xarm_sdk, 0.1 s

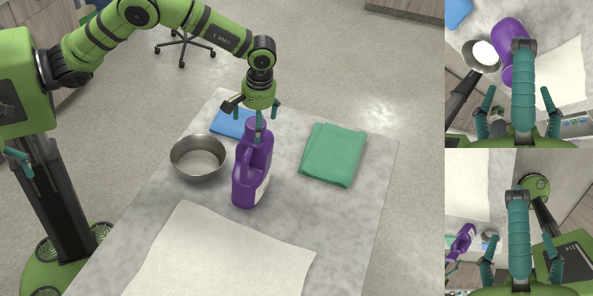R 411 38 1308, 0 0 -100, 0 -100 0, 102. L 306 627 1177, 0 0 -100, 75 66 0, 102. Camera 1043 260 1965, -64 24 -73, 34 94 1
right.set_servo_cartesian([411.3, 38.2, 1308.5, -180.0, 0.0, 0.0])
right.set_gripper_position(850)
left.set_servo_cartesian([306.1, 627.0, 1176.7, -179.7, 0.0, 131.5])
left.set_gripper_position(850)

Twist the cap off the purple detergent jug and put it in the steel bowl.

right.set_servo_cartesian([411.5, 38.3, 1308.4, -180.0, 0.0, 0.0])
left.set_servo_cartesian([305.1, 626.7, 1160.7, -179.7, 0.0, 131.5])
